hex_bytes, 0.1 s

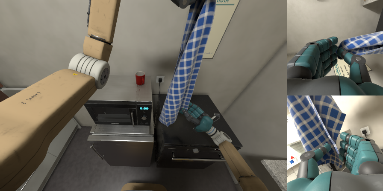R 288 533 438, -70 -27 66, 53 42 74, 29, tips 0 -28 179, 43 27 183, 14 27 183, -14 27 183, -43 27 183. L 187 -55 446, 98 22 3, -22 97 13, 0, tips 0 19 181, 43 -2 182, 14 -2 182, -14 -2 182, -43 -2 182. Head 2 42. Camera 794, 0 67 74, 100 0 0

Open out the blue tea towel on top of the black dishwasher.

800800800800800800DED80081D80A8007F18008007F18008007F18008007F1800800800800800800800FF8800800800800800800800800800800800800800800800800800
